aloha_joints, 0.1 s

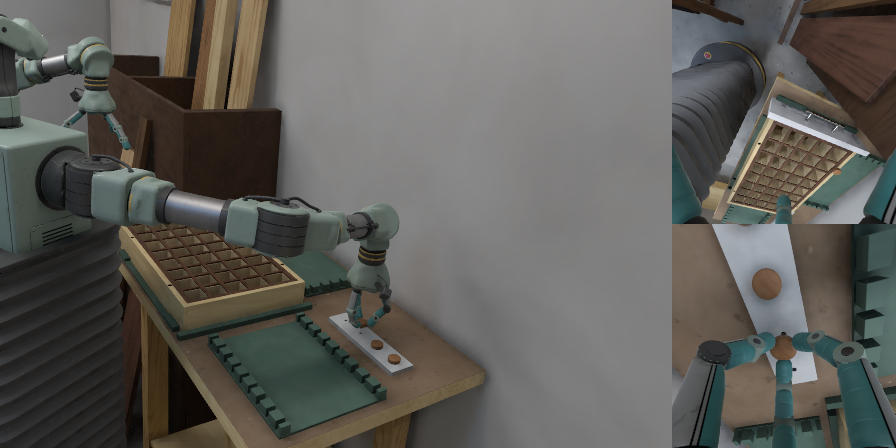R joints 85 82 -96 71 -116 96 34, 389 -655 42, 0 0 -100, -27 96 0, 22, tips 0 -19 146, 15 9 146, -18 10 146. L joints 102 43 -75 108 -127 139 42, 444 209 265, 0 0 -100, 89 45 0, 142, tips 0 109 127, 95 -55 129, -95 -55 129. Torso joints 378. Base. Camera -691 -1046 715, 85 38 -37, 44 -89 11
[1.789, 0.749, -1.315, 1.883, -2.212, 2.425, 0.738, 1.00, 0.000, 0.109, 0.127, 0.095, -0.055, 0.129, -0.095, -0.055, 0.129, 1.490, 1.428, -1.667, 1.243, -2.027, 1.674, 0.598, 0.15, 0.000, -0.019, 0.146, 0.015, 0.009, 0.146, -0.018, 0.010, 0.146, 0.378, 0.000, 0.000, 0.000]

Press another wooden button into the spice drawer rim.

[1.789, 0.749, -1.315, 1.883, -2.212, 2.425, 0.738, 1.00, 0.000, 0.109, 0.127, 0.096, -0.055, 0.128, -0.096, -0.055, 0.128, 1.492, 1.429, -1.667, 1.241, -2.029, 1.678, 0.595, 0.05, 0.000, -0.007, 0.141, 0.000, 0.001, 0.138, -0.004, 0.002, 0.138, 0.378, 0.000, 0.000, 0.000]
